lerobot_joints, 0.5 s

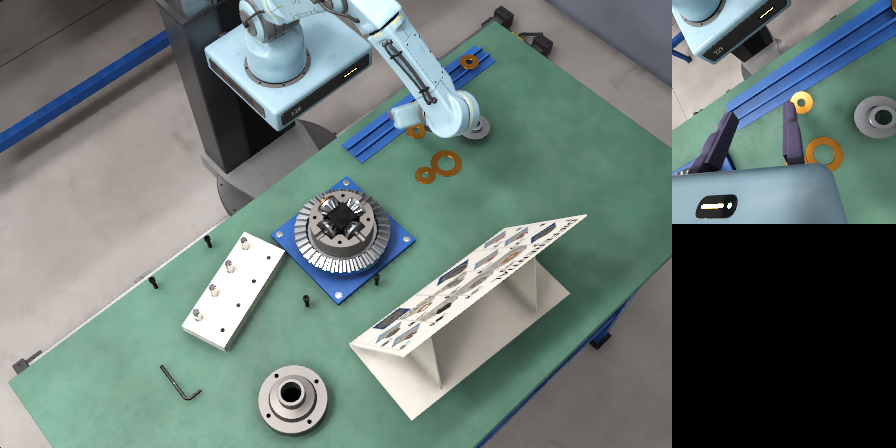R joints 5 38 12 93 -26 111 -11, 479 68 125, -68 22 -70, 36 93 -5, 55. Torso joints 486. Base. Camera 1175 -712 1453, -39 30 -87, 66 75 -4
{"j1.pos": 5.3, "j2.pos": 38.5, "j3.pos": 12.0, "j4.pos": 93.1, "j5.pos": -25.9, "j6.pos": 110.9, "j7.pos": -10.5, "grip.pos": 76, "t1.pos": 485.6, "forward.pos": 0.0, "left.pos": 0.0, "turn_left.pos": 0.0}

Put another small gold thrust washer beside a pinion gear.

{"j1.pos": 1.9, "j2.pos": 46.1, "j3.pos": 17.1, "j4.pos": 88.7, "j5.pos": -36.6, "j6.pos": 120.6, "j7.pos": -21.6, "grip.pos": 76, "t1.pos": 485.6, "forward.pos": 0.0, "left.pos": 0.0, "turn_left.pos": 0.0}
